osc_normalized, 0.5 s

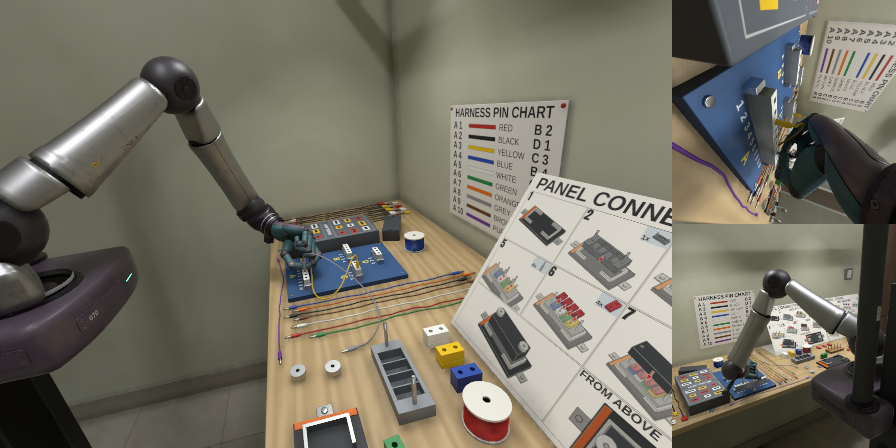R 486 184 47, 0 -83 -56, 100 0 0, 0, tips 18 39 106, 19 55 109, 7 45 63, -11 43 55, -22 42 50. Base. Camera 481 -495 405, 13 93 -35, 98 -18 -12

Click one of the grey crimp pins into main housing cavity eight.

[-0.002, -0.003, 0.028, 0.009, 0.001, -0.001, 1.00, -0.020, -0.083, 0.051, -0.019, 0.097, 0.051, 0.000, -0.006, 0.044, 0.005, -0.007, 0.036, 0.003, -0.011, 0.018, 0.000, 0.000, 0.000]
